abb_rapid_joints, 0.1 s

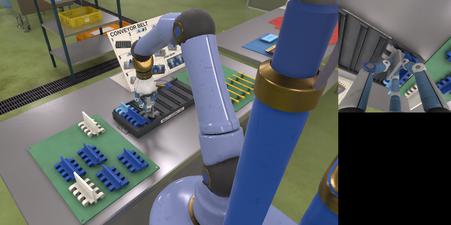R joints 25 33 12 94 -11 54 -99, 531 -149 85, -1 -4 -100, -1 100 -4, 1, tips 0 -10 146, 5 6 144, -5 6 145. Torso joints 530. Base. Camera -131 369 725, 56 -54 -62, -69 -72 0
MoveAbsJ [25.1,32.9,11.9,94.0,-10.8,54.0,-99.1], vmax, fine, tool0;
g_MoveTo 1.3;
Set_thumb [0.0,-10.2,146.2];
Set_index [5.4,6.0,143.8];
Set_middle [-5.1,5.7,145.0];
Set_torso [530.0];
Set_base [0.0,0.0,0.0];

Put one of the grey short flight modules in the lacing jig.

MoveAbsJ [25.0,33.2,11.8,94.2,-10.9,53.5,-99.0], vmax, fine, tool0;
g_MoveTo 16.0;
Set_thumb [0.0,11.4,133.2];
Set_index [-14.1,-8.6,127.7];
Set_middle [15.9,-10.2,126.2];
Set_base [0.0,0.1,0.0];
